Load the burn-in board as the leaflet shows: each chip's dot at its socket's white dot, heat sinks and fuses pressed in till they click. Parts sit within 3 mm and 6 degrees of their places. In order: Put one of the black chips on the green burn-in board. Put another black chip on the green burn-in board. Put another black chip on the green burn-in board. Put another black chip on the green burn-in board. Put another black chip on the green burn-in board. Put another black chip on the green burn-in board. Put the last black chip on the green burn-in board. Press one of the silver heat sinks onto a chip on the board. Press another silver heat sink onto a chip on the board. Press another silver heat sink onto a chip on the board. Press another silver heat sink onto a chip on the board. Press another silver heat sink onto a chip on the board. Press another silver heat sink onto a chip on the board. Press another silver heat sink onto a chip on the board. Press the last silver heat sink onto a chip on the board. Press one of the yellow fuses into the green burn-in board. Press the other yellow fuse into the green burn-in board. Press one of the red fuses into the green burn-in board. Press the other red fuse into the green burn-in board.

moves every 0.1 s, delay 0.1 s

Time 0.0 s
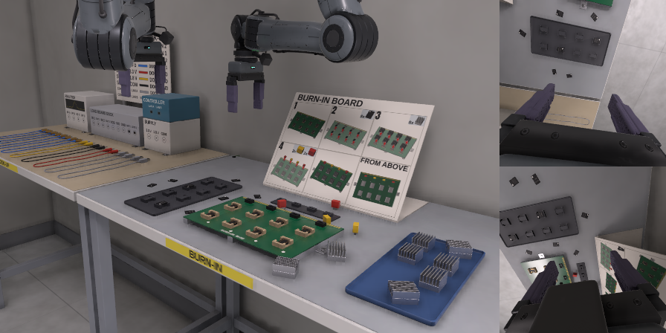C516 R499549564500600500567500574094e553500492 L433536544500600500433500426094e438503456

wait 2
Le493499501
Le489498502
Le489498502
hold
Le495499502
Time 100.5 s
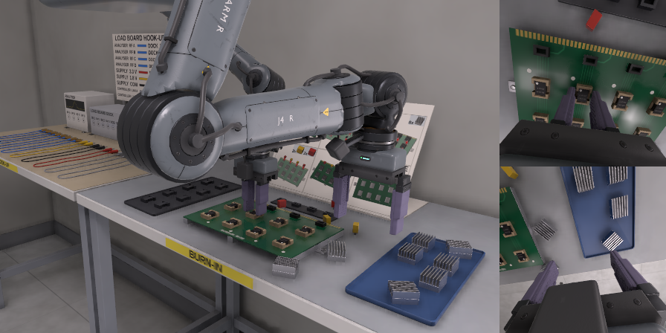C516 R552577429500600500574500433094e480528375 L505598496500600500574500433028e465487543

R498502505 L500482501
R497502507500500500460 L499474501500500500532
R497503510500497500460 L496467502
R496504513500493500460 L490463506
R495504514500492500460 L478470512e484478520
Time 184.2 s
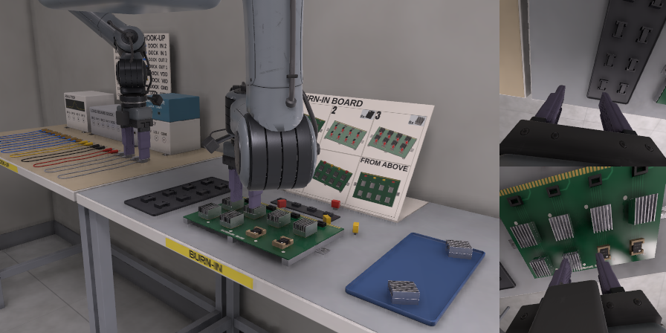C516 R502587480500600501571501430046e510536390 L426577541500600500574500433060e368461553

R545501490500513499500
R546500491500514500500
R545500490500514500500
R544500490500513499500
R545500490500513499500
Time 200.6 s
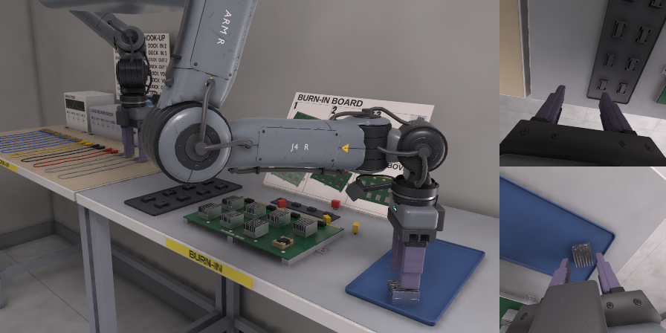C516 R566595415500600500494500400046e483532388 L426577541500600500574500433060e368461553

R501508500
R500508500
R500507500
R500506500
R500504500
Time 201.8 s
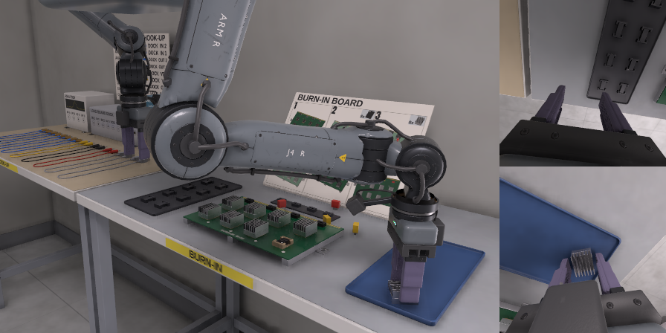C516 R566600415500600500494500400046e481533395 L426577541500600500574500433060e368461553

hold
R500500500500500500465
hold
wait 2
R500496500
R500492500e506501491
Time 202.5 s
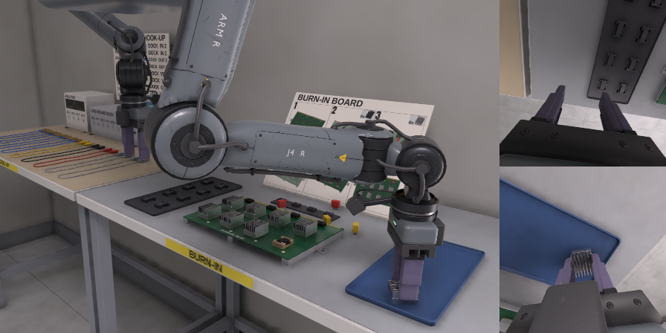C516 R566600415500600500494500400033e481533395 L426577541500600500574500433060e368461553

R501485499e508501483
R500479501500499500500e508499476
R492476507500496500500e506496469
R483477515500492500500e503493468
R476487522500487501500
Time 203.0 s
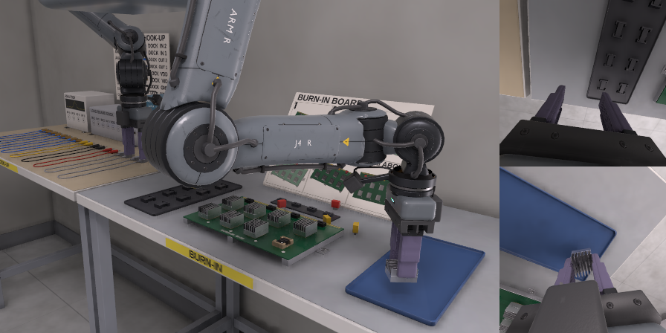C516 R564590417501600500498500400033e484532384 L426577541500600500574500433060e368461553

R472496526500483501500
R470499529500482500500
R471499528501482500500
R472500527501482500500
R471499528501482500500
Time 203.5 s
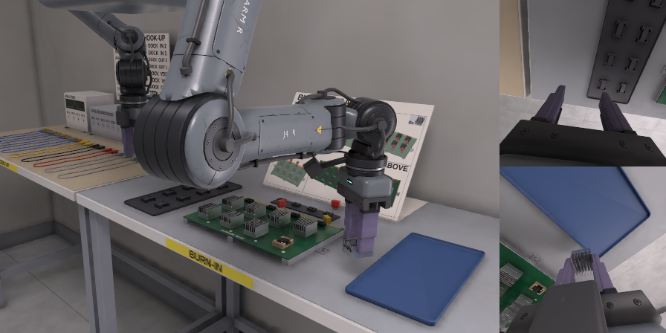C516 R548588431500600500530500404033e486528370 L426577541500600500574500433060e368461553

R470499527500482500500
R470499527500482501500
R471500528500482501500
R471500529501482500500
R470500528501483500500
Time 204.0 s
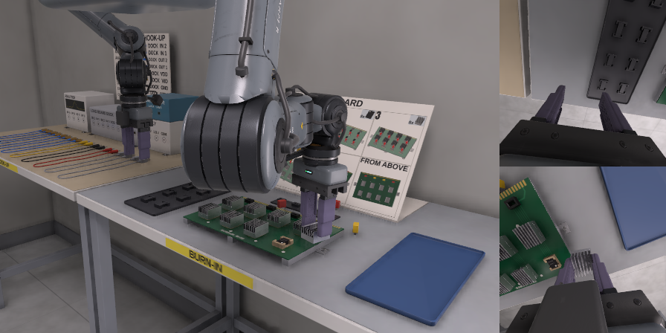C516 R532588447500600500560499420033e499528364 L426577541500600500574500433060e368461553

R471500526500484501500
R476504521500490501500
R483508516
R491509508
R498508503
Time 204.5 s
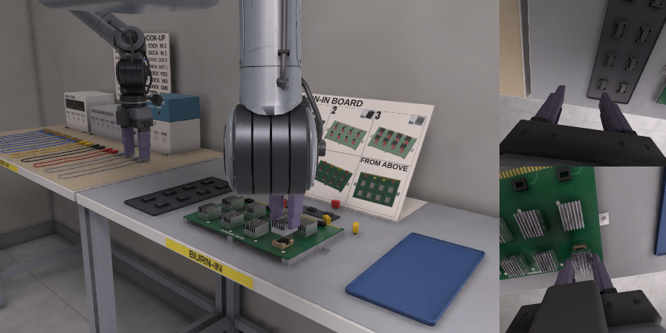C516 R520590458500600500574500433033e508531370 L426577541500600500574500433060e368461553

R501505500
hold
hold
R500500501
R500501501
R500503501
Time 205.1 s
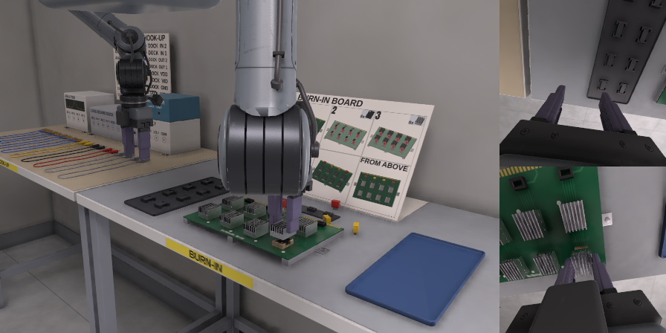C516 R520592458500600500574500433033e506531370 L426577541500600500574500433060e368461553

R500504500500500499500
R500504500
R501504500
R500504500
R500503500
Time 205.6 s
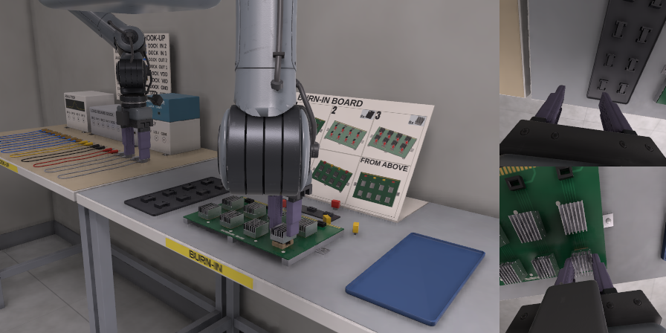C516 R520594458501600500574500433033e506531371 L426577541500600500574500433060e368461553

R500503500
R500504500
R500504500
R500504500
R500503500
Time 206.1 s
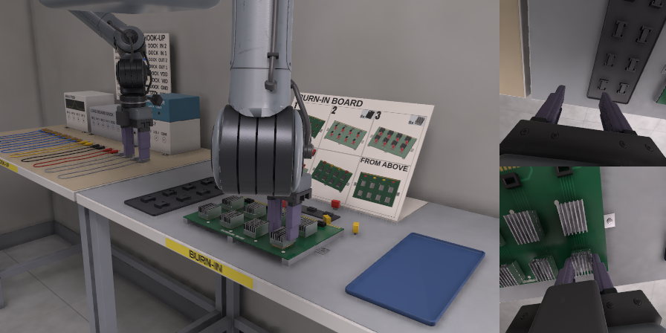C516 R520596458501600500574500433033e505531371 L426577541500600500574500433060e368461553

R500503500
R500504500
R501505500
R501506500
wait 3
R501505500
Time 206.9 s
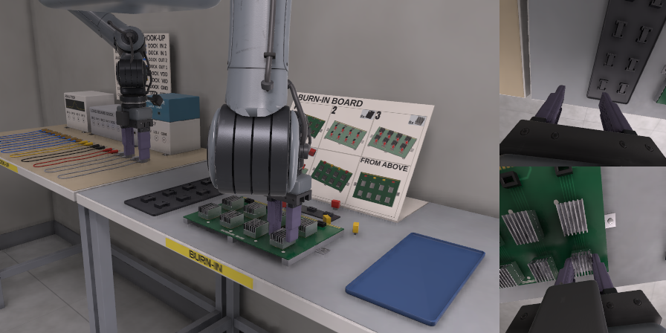C516 R519597458500600500574500433033e504531371 L426577541500600500574500433060e368461553

R501503500
R501502500
R501500500
R501499500
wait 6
R501499500500500500514
R501499500500500500513
hold
hold
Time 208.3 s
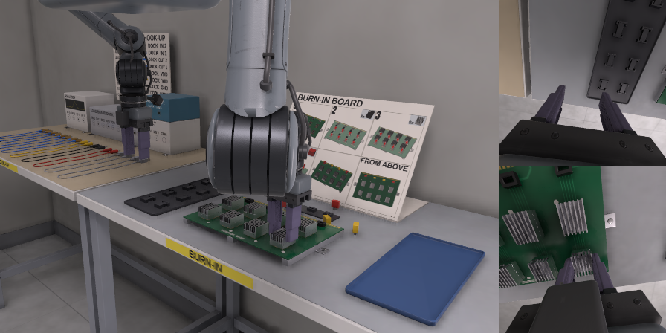C516 R519597458500600500574500433033e504531371 L426577541500600500574500433060e368461553

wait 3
R500500500
hold
hold
R500498500
R500495500
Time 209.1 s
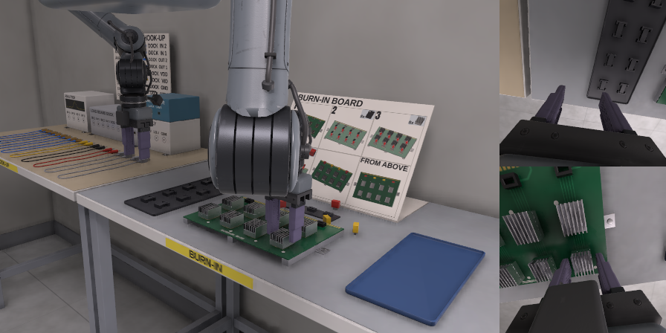C516 R520596458500600500574500433046e504531371 L426577541500600500574500433060e368461553

R500491500
R502487501
R507484504500501500500
R512484507500504500486
R517489510500510500500
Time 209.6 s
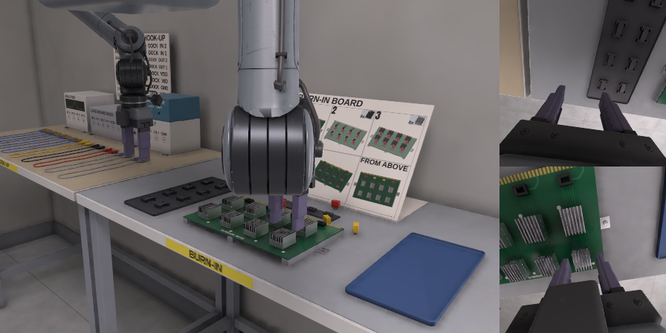C516 R522590459501600500573500432046e507531371 L426577541500600500574500433060e368461553

R520495512500515500500
R521499512500518500500
R521500512500518500500
R522500512500518500500
R522499513500517500500
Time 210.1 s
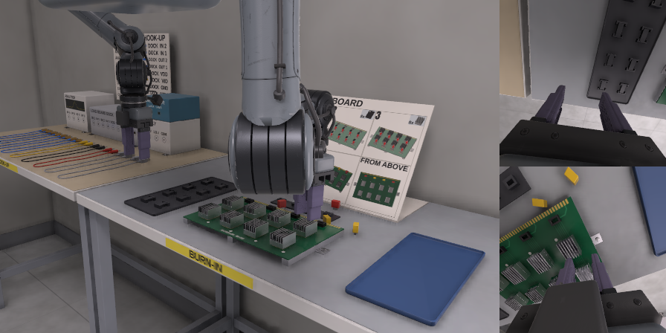C516 R533588466500600500549500413032e509534379 L426577541500600500574500433060e368461553

R521499513500517500500
R521500512500518500500
R521500512500518500500
R522500513500518500500
R522500512500517499500
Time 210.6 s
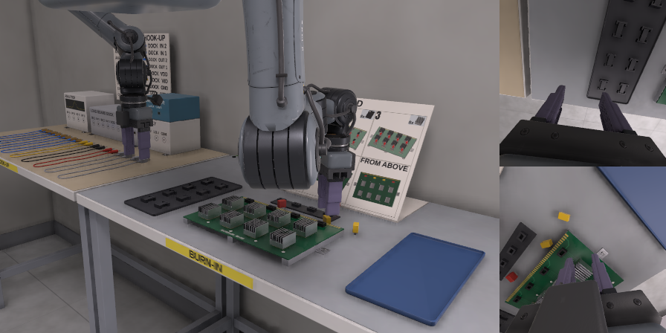C516 R545588472500600500518500402032e512536390 L426577541500600500574500433060e368461553

R522500512500517499500
R522500512500518500500
R521501513500518500500
R520506511500517500500
R518511509501515500500
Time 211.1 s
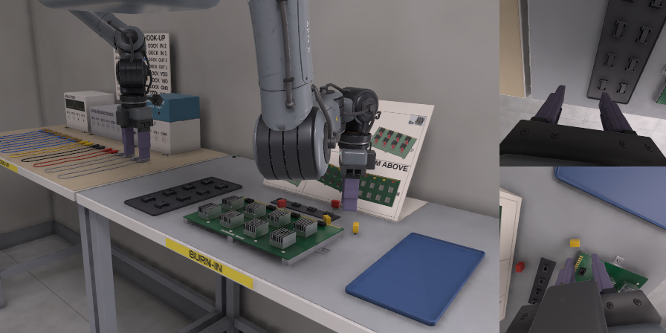C516 R557588479500600500484500401032e517536401 L426577541500600500574500433060e368461553

R511513506500509500500
R504513503500503499500
R501510501
R500507500
R501503500500500500500
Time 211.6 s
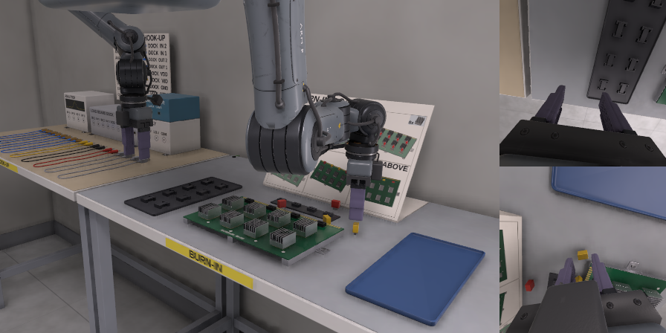C516 R561594481500600500472500404032e515536408 L426577541500600500574500433060e368461553

hold
hold
R499500500
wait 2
R500503500
R500505500500501500500
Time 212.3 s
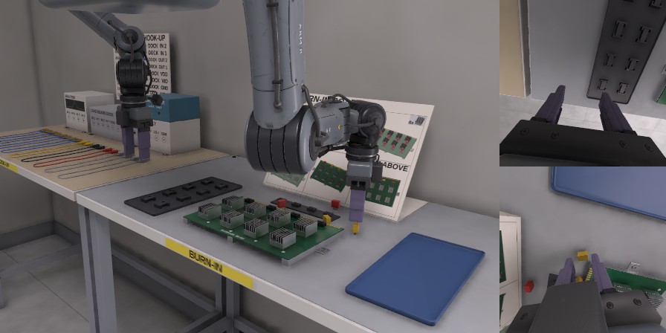C516 R561595481500600500472500404032e514536409 L426577541500600500574500433060e368461553

R499506500
R499507500500501500500
R500508500500501500500
R500507500
R500506500
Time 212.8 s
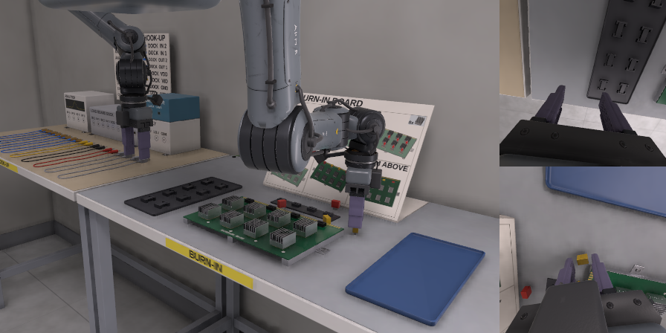C516 R561599481500600500471500404032e512536410 L426577541500600500574500433060e368461553

R500505500
R500504500
hold
hold
R500500500
hold
hold
R500500500500500500468
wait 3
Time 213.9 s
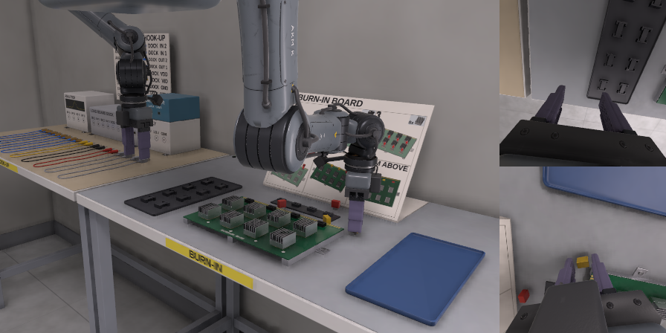C516 R561601481500600500471500404032e511536411 L426577541500600500574500433060e368461553

hold
hold
hold
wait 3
R500498500
R500496500
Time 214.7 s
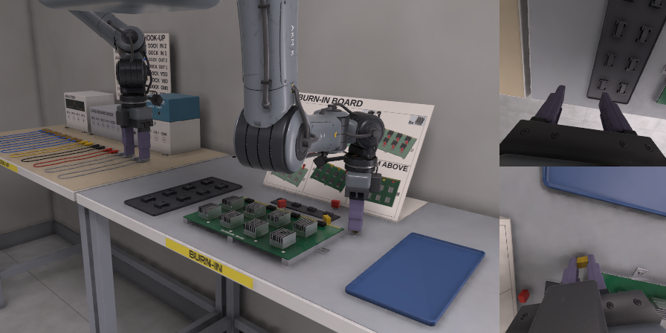C516 R561601481500600500471500404019e511536411 L426577541500600500574500433060e368461553

R500493500
R500489500
R500485500
R500482500
R498482500500496500500
